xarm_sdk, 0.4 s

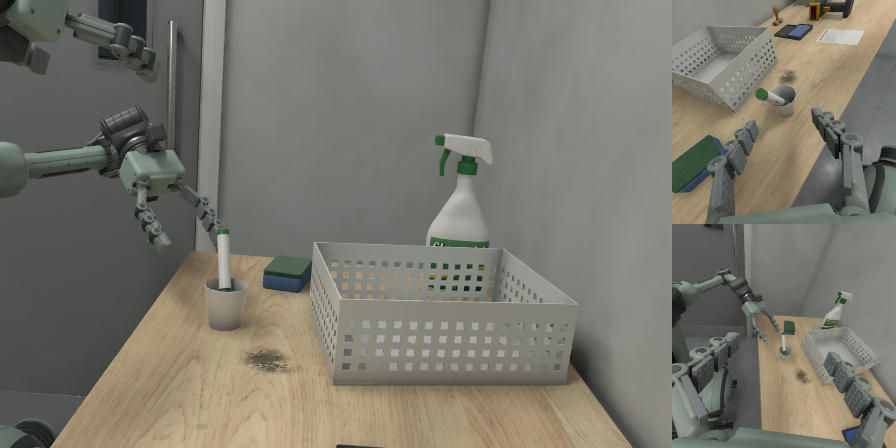R 443 -196 351, 26 87 -42, 96 -28 2, 116. L 489 74 103, 57 -59 -57, -72 -70 1, 80. Camera 684 -923 393, 2 97 -24, 100 0 8
right.set_servo_cartesian([443.4, -195.9, 351.2, 177.5, -65.4, 76.2])
right.set_gripper_position(850)
left.set_servo_cartesian([489.2, 73.7, 103.1, 179.5, -55.1, -45.4])
left.set_gripper_position(583)

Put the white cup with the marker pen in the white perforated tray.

left.set_servo_cartesian([509.1, 54.6, 83.7, 180.2, -54.7, -45.5])
